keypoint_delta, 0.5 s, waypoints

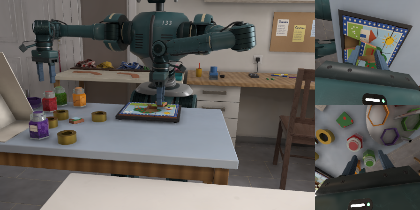R -462 219 1166, 0 100 0, -86 0 52, 61. L 17 285 1099, 0 100 0, -17 0 -99, 44. Base. Camera 343, 0 27 96, 100 -2 0

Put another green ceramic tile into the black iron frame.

R500500500 L510504552504499504497500494 B500500500
